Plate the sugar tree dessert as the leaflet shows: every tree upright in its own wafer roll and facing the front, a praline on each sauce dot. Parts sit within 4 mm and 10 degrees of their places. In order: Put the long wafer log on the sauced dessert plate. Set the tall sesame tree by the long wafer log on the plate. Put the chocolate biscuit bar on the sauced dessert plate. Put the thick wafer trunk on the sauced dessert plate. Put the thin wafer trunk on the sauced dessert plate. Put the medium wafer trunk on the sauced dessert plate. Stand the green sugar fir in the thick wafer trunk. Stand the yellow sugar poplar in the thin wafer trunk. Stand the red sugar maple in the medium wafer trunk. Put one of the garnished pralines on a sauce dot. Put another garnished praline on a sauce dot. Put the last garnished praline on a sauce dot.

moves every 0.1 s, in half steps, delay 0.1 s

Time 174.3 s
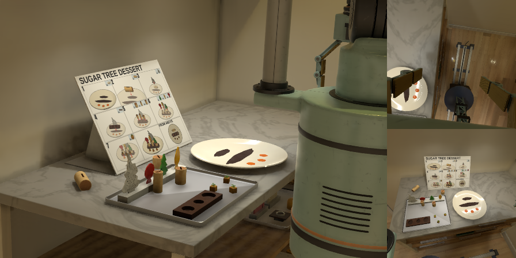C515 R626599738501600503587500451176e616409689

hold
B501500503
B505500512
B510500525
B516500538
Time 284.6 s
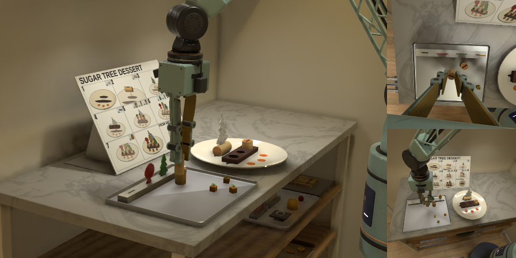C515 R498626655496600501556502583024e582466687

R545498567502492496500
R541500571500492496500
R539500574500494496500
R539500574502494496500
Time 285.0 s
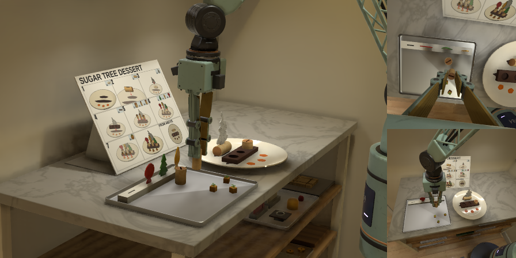C515 R509626669496600500551502586024e589460695

R539500572502492498500
R541498573502492498500
R539500570504494498500
R539500570504494498500
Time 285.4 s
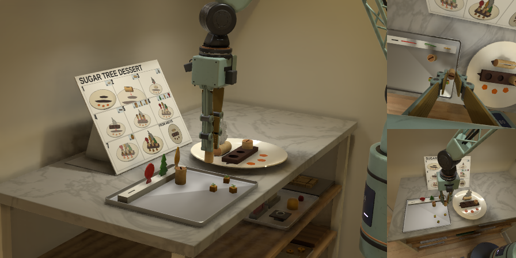C515 R517626685496600499546503589024e595455704

R539500572502494498500
R539498572502494498500
R541498573504492498500
R539498570504492498500
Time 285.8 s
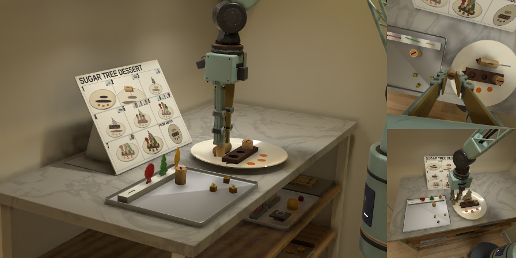C515 R526626700496600499542503591024e601451712

R539498570504494498500
R537498570502494496500
R539498572502494496500
R537502572504494498500
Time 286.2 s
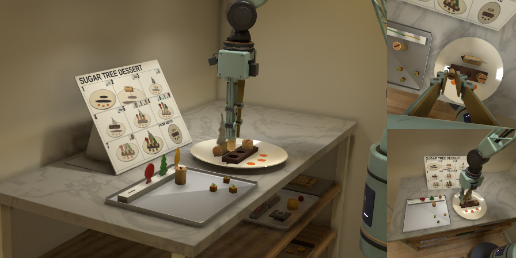C515 R535625715496600499537502593024e607448719

R532510560504494498500
R523516547504496498500
R511522525504498498500
R503522508
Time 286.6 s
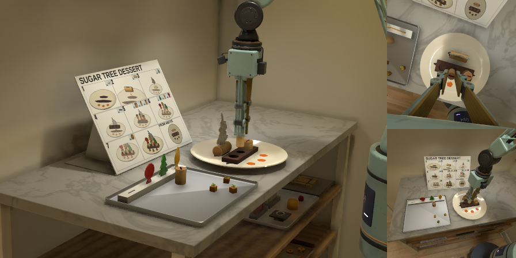C515 R541627728497600499533503594024e609447725

R498516500
hold
hold
hold
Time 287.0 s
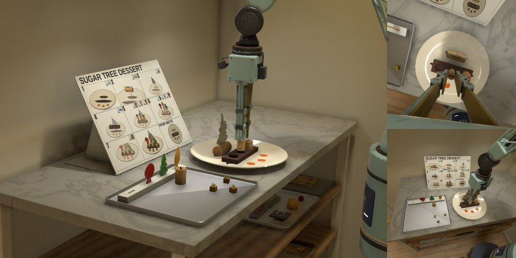C515 R542630729497600500533501595024e606448726

hold
R500502500
R500506502
hold
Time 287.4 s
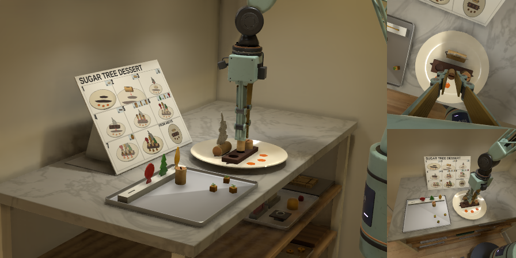C515 R542631729497600500533501595024e606448725

hold
hold
hold
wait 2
R502500498
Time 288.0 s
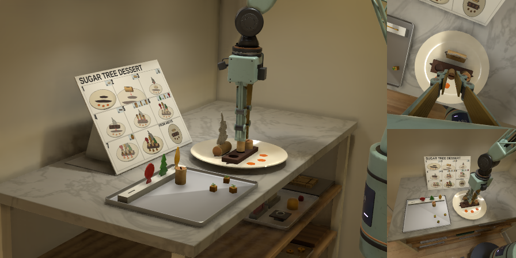C515 R542631730497600500533501594024e606449726

hold
R502502500
hold
R500502500
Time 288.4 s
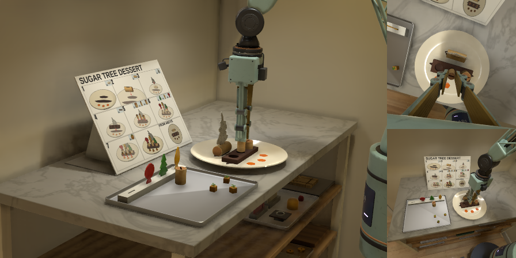C515 R542631729497600500533501595024e606449725

R500504498
hold
R500504500
R500504502
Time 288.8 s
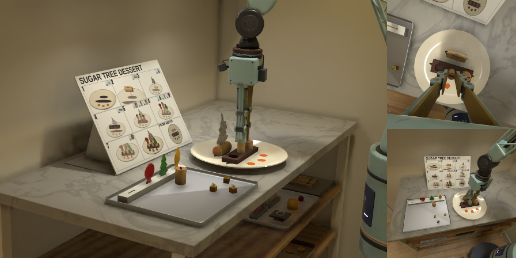C515 R542632729497600500533501594024e605449725

hold
R500498500
hold
hold
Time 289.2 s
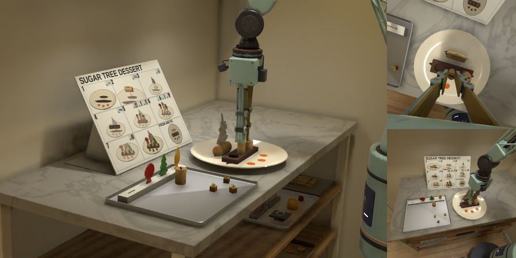C515 R542632729497600500533501594024e605449726

hold
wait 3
R498500500
hold
hold
